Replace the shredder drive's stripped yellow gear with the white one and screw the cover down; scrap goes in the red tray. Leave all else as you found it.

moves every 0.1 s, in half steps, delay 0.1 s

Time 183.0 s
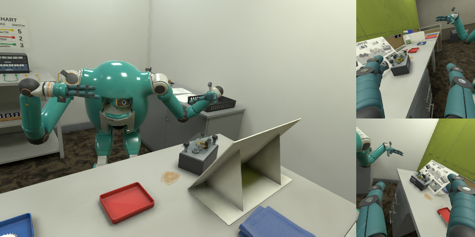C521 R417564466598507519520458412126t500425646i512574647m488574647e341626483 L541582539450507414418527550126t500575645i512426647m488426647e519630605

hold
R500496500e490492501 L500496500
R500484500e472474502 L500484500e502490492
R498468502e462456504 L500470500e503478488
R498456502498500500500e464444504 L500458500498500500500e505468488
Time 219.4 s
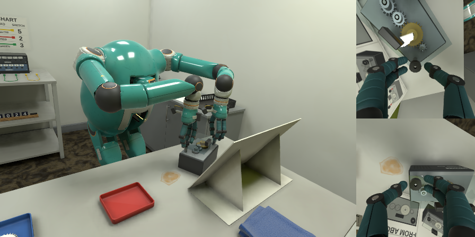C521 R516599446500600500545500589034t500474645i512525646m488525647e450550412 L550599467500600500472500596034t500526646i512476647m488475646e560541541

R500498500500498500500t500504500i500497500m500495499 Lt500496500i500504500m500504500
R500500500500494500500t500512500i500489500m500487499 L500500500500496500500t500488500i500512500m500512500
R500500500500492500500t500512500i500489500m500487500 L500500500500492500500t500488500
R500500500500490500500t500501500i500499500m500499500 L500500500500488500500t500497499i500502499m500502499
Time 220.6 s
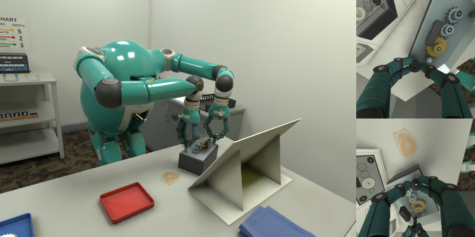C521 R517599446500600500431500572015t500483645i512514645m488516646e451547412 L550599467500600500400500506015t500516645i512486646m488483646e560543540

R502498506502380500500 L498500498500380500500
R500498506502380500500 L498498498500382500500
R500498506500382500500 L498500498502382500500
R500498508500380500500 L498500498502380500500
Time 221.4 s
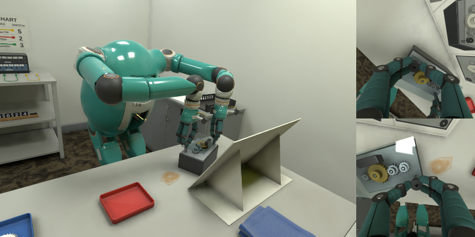C521 R517599447500600500454500411015t500484645i512515646m488517646e451542411 L551599466500600500527500404015t500516644i512486646m488483646e560546540

R496498504500380502500 L498500498502380500500
R496498502500382502500 L496500498502382500500
R496498502502380502500 L496500498502382500500
R496498500502380502500 L496500498500382500500i500510496
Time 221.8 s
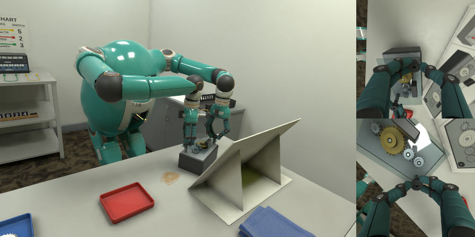C521 R516599447500600500540500408015t500484645i512515646m488517646e451541411 L551599467500600501592500461015t500516644i512486646m488483646e559547540

R496498500502380500500 L496500498500380500500
R498498500502380500500 L498500498502380500500e496518498
R498498498502380502500 L498500498502382500500
R498498498500380502500 L498500498500382498500
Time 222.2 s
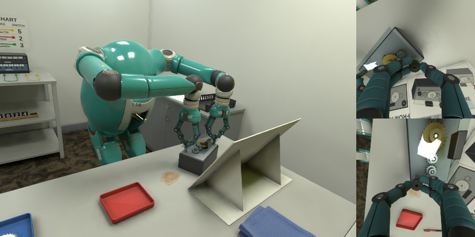C521 R516599447500600500597500475015t500484645i512515645m488517646e451540411 L551599467499600501588500547014t500517645i512486645m488484646e559551540

R500498498500390500500t500511496i500491497 L498500498500390498500
R500498500500432500500 L498500496500430500500
R500498500500476500500 L500500496500474500500
hold
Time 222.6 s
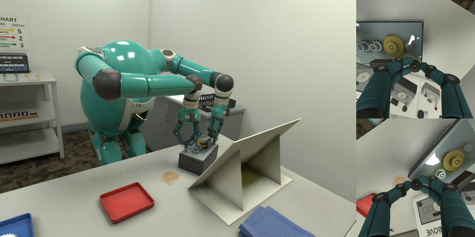C521 R516599447500600500596500527015t500483645i512514645m488517646e450539410 L550599467500600500552500586015t500517645i512487645m488484646e558552540

hold
L500500500500500500500
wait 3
R500498500500504500500t500510496i500493497m500490496 L500500498500506500500t500489496i500508497m500508498
R500498500500508500500t500504499i500497499m500496499 L500500498500510500500t500495499i500503499m500503499
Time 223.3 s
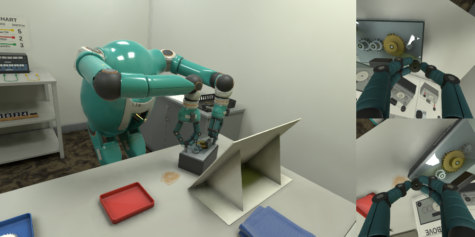C521 R516599447500600500596500527015t500483645i512514645m488517646e450539410 L550599467500600500551500586014t500517645i512487645m488484646e558552540

R500498500500512500500t500499500i500501500m500501500 L500500498500514500500t500501500i500499500m500499500
R500498500500524500500t500498500i500502500m500502500 L502500498498524500500t500502500i500498500m500498500
R500498502500560500500t500497500i500503500m500503500 L502500498498560500500t500503500i500497500m500497500
R500500502500596500500t500496500i500504500m500503500 L502500498498598500500t500503500i500496500m500496500
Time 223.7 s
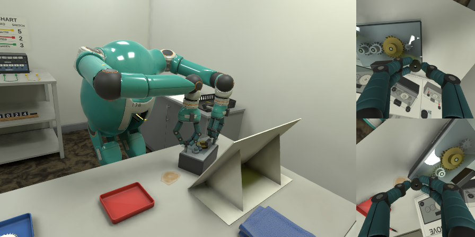C521 R516598447500600500599500510020t500481646i512516646m488519647e451540411 L550599467500600500566500575019t500520645i512485646m488482646e559551540

R500500500500614500500t500494500i500508501m500506500 L502500498498614500500t500506499i500492500m500494500
R500500500500618500500i500509501 L500500498500618500500t500506500i500493501
R502500502500618498500i500506501m500503500 L500498498498618500500t500503500m500496501
R502500502498620498500t500498500 L498500498498620500500i500497501
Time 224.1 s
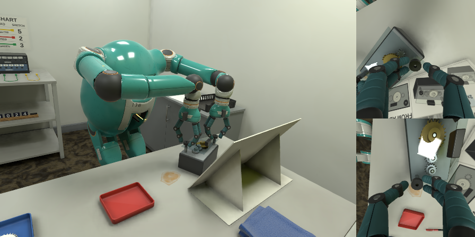C521 R516598447500600500574501432032t500475646i512524646m488524647e451541411 L551599466500600500600500500032t500526645i512477646m488477646e559549540

R500500500498620500500 L498500498498618500500
R502500500500618500500 L500500498498618500500
R502500500500618498500 L500500498498618500500
R502500500500618498500 L498500500500618500500
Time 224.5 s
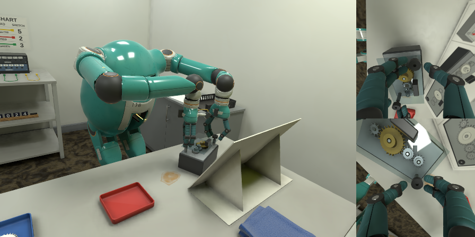C521 R516598447500600500505500400034t500474646i512525647m488525647e451542411 L550599466500600500571500430033t500526645i512476647m488475647e559547540

R500500500500618500500 L498500500500620500500
R502500500498618500500 L498498500498620500500
R502500500498620500500 L498498500498620500500
R502500498500618498500 L498500500498618500500
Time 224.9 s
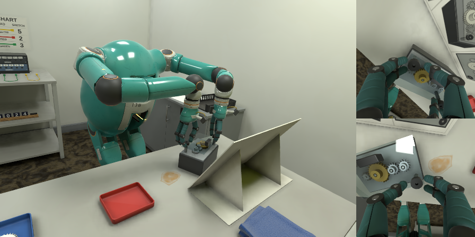C521 R517598447500600500425500433034t500474646i512525647m488525647e451544411 L550599466500600500490500400033t500526645i512476647m488475647e560545540

R500500498500618498500 L498500500498618502500
R498500498498618500500 L498500502498618502500
R500500498498618500500 L500500502498618500500
R500500498500618500500e498502500 L500500502498618500500
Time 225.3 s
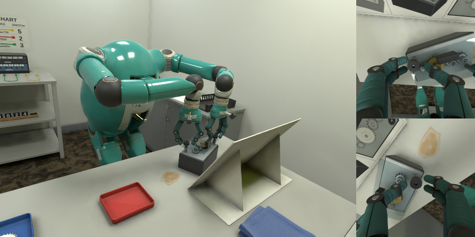C521 R517598447500600500401500516034t500474646i512525647m488525647e451546412 L550599466500600500416500445033t500526645i512476647m488475647e560543540

R498500500500618498500 L500500502498618500500
R498500498498618498500 L500500502498618500500
R498502500500618500500 L500502502500618500500
R500500500500620500500 L502500502498618500500
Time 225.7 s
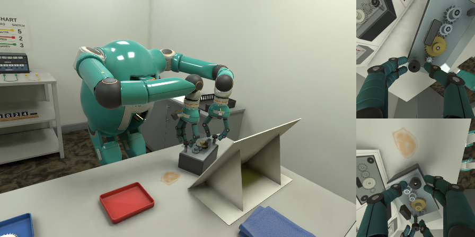C521 R516598446500600500450501587034t500474646i512525647m488525647e451547412 L550599467500600500405500530033t500526645i512476647m488475647e560542541

R498500500500618500500 L502500500498618500500
R498500500500610498500 L502500500498612500500
R498502500500570500500 L500500500500570500500
hold
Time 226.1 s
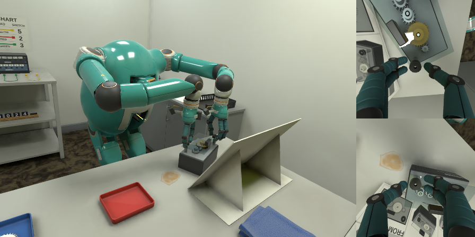C521 R516598446500600500534500594034t500474646i512525647m488525647e450550412 L550599467500600500461500592033t500526645i512476647m488475647e560541541

hold
hold
Rt500509500i500491500m500491500 Lt500492500i500509500m500509500
Rt500502500i500498500m500498500 Lt500499500i500502500m500502500
Rt500507498i500494499m500494499 Lt500494498i500506498m500506498
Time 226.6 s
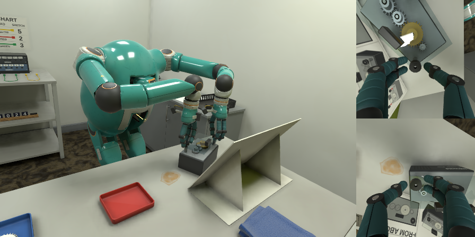C521 R516599446500600500544500590031t500475646i512524647m488523647e450550412 L550599467500600500471500596030t500524645i512477647m488477647e560541541

Rt500506500i500494500m500494500 Lt500495500i500506499m500506499
Rt500505500i500495500m500495500 Lt500496500i500505500m500505500
Rt500498500i500495500m500499500 Lt500503501
Rt500503498i500498499m500497498 Lt500499500i500499500m500501500
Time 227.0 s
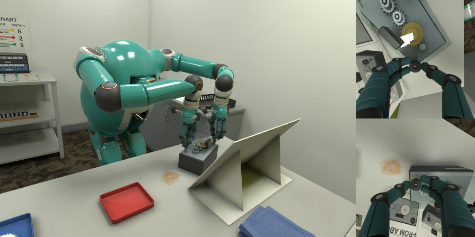C521 R516599446500600500544500590019t500481646i512517647m488518647e450550412 L550599467500600500471500596019t500519645i512484646m488483646e560541541

Rt500510496i500495498m500492497 Lt500492498i500504499m500505498
Rt500516494i500491496m500489496 Lt500488496i500506497m500507497
Rm500489496 Lt500494498i500503499m500504498
R502498502500474500500m500488496 L500500500500474500500t500494498i500503499m500505498
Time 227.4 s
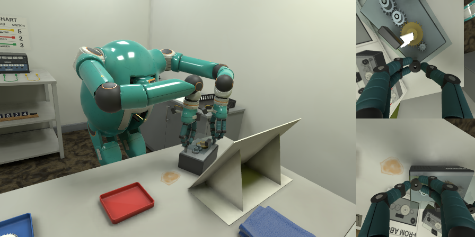C521 R516599446500600500544500590016t500483645i512514645m488517646e450550412 L550599467500600500471500596016t500518645i512486645m488484646e560541541

R502498502500426500500t500511496i500494498m500490497 L498500500500426500500t500492497m500507498
R502498502500392500500t500510496i500495498m500492497 L498500498500394500500i500504499
R504498502500382500500t500512496i500494498m500491497 L498500498502384502500t500491496i500505498m500508497
R504498502502380500500t500513495i500493497m500490496 L498500498502380502500t500490496i500506498m500509497
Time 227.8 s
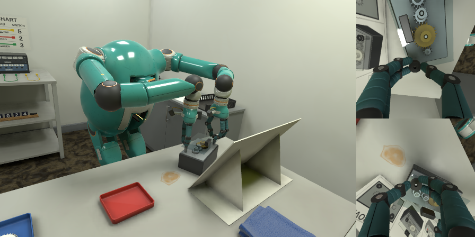C521 R516599446500600500488500599016t500482645i512514645m488516646e450549412 L550599467500600500424500565016t500518645i512486646m488483646e560541541

R504498502502380500500t500514494i500492497m500489496 L498500498502380500500t500489495i500507497m500511496
R504498504500378500500 L498498498502380500500t500488495i500508497
R504498504500380500500 L498498498502382500500i500509497m500512496
R502498506502380500500 L498498498502382500500
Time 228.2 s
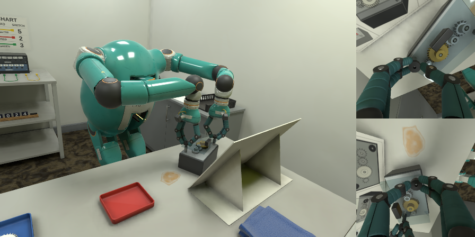C521 R517599446500600500415500553015t500483645i512514646m488516646e451546412 L550599467500600500402500480015t500517644i512486645m488483646e560543540

R502498506502380500500 L498498498500382500500
R502498506502378500500 L498498498500382500500
R500498506502380500500 L498498498502382500500
R500498506500380500500 L496498498502380500500
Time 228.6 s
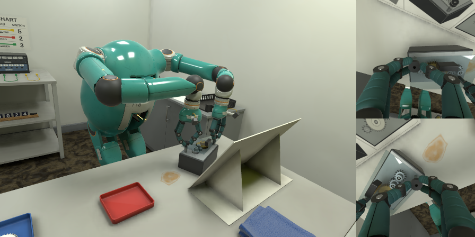C521 R517599446500600500410500457015t500483644i512514646m488516646e451544411 L551599466500600500464500407015t500516644i512486646m488483646e560544540

R498498506500380500500 L496498498502382500500
R498498506502378502500 L496498498502382500500
R498498506502378502500 L496498498500382500500
R496498504502380500500 L496498498500382498500
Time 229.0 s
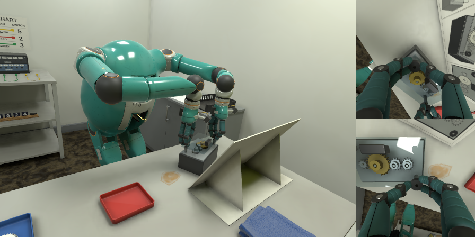C521 R517599447499600500466500406015t500484644i512514646m488517646e451543411 L551599467500600501540500408015t500516644i512486646m488483646e559545540

R496498504502380500500 L496498498502382500500
R496498502500378500500 L496498498502380500500
R498500500500380502500 L498500498500382500500
R498500500502382502500 L498500498500382500500e498518500
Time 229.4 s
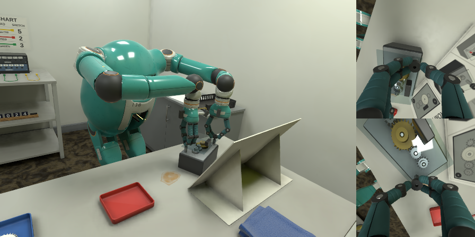C521 R516598447500600500562500421015t500484644i512514646m488517646e451541411 L551599467500600501599500484015t500517644i512486646m488484646e559547540

R498498498502382502500 L498498498502380500500
R498498498500380500500t500512496m500487496 L498498498502382500500
R500500498500380500500 L498498498502382498500
R500498498500408502500 L498496498500406498500
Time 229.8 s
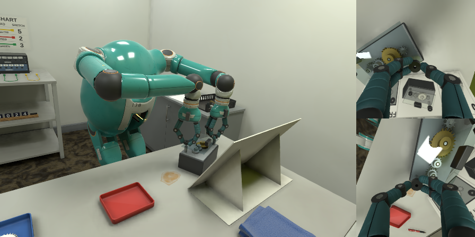C521 R516598447500600500599500488015t500484644i512514646m488517646e451540411 L550599467500600501581500558015t500517644i512486646m488484646e559550540

R500494498500456502500 L500492498500454500500
R500494500500488500500 L500492498
R500496500t500508497i500495498m500491497 Lt500490497i500507497m500509497
Lt500492498i500505498m500507498
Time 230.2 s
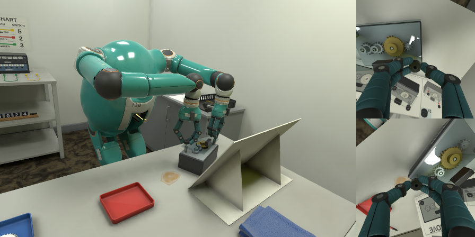C521 R516597447500600499598500519015t500483645i512514646m488517647e451539411 L550598467500600501559500581015t500517644i512487646m488484646e559551540

Lt500490497i500506498m500508497
Lt500491497i500504498m500507497
R498488500t500510497i500494498 L500490500500502500500t500490496i500505498m500508497
R496470500500502500500t500510496m500490496 L502472502500506500500i500506498
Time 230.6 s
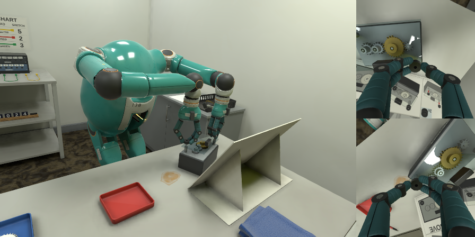C521 R516597447500600499598500519016t500483645i512514646m488517647e451539411 L550598467499600500559500580015t500518645i512487645m488484646e559551540

R478464507500504500500 L507464514500514500500
R453474517500506500500 L516470535500524500500
R429500524500508500500 L523486553500532500500e523476555
R417530528500510500500 L530502565500534500500e524478569
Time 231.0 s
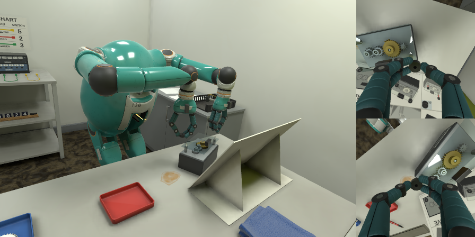C521 R507592450500600499599500515015t500483645i512514646m488517646e445536407 L553591474500600500572500569015t500518645i512486645m488484646e562546546

R429560524500510502500t500511496i500493498 L530520566500534500500
R459586514502510502500 L527540559500534500500
R482604507502510502500i500492497m500489496 L522554543500534500500
R494606502500510500500t500510496i500494497m500490496 L511560523500536500500
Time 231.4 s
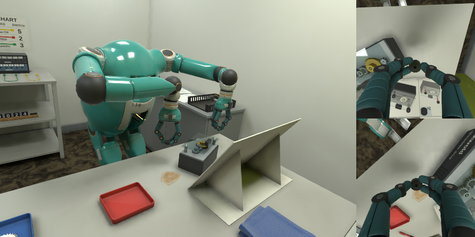C521 R496606453500600500600500508015t500483645i512514646m488517646e440542405 L559597485500600500586500551015t500518645i512487645m488484646e564546558

R498590500500508500500t500511496i500493497 L505564510500536500500
R498564498t500512495i500492497m500488496 L500570504500534500500
R500540500500502500500t500514494i500491497m500487495 L500576502500534500500
R500526500t500510496i500494498m500490497 L500576500498534500500
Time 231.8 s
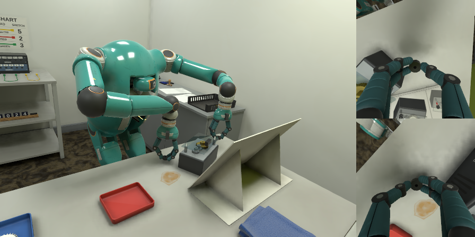C521 R496623453499600500600501503015t500483645i512514645m488516646e439553407 L559612488500600501596500526015t500518645i512487645m488484646e564552562

R500516500 L500562498498528500500
R500506500500500498500 L500544500500518500500
Rt500511496m500490496 L500530500500510500500
Rt500513495i500492497m500488496 L500522500
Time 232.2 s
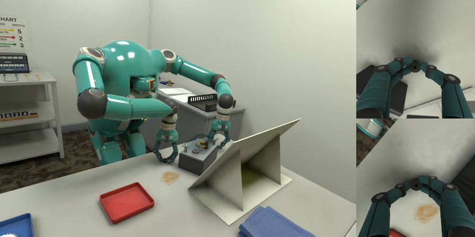C521 R496626454500600500600500502015t500483645i512514645m488516646e439555407 L559624488500600501600500508015t500518645i512487645m488484646e562558561

Rt500514494i500491497m500487495 L500514500
Rt500515494i500490497
Lt500490496i500507497m500509497
Lt500488496i500509497m500511497
Lt500486495i500510496m500512496
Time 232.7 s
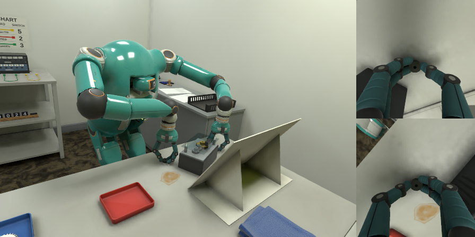C521 R496626454500600500600500502015t500483645i512514646m488516646e439555407 L560626488500600500600500508015t500517644i512486646m488484646e562559561

Rt500508497i500495498m500493498 Lt500493498i500505498m500506498
R500500500t500501500i500499500m500499500 L500500500t500500499i500499500m500500499
R500496500t500498500i500502500m500501500 L500498500t500502500i500498500m500498500
R500494500t500497500i500503500m500503500 L500494500t500503500i500497500m500497500
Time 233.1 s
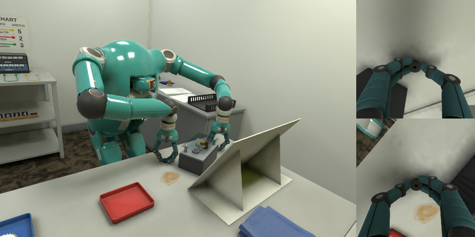C521 R496626454500600500600500502017t500482645i512514646m488517647e439555407 L559626488500600500600500508017t500518645i512485646m488483646e562559561

R500484500t500497500i500504500m500504500 L500480498t500504500i500496500m500497500
R500468500t500494500i500508500m500506500 L500462498500502500500t500506500i500492500m500494500
R500450500500504500500t500495500 L500440500500508500500
R500432500500510500500 L500418502500518500500t500503501i500495501
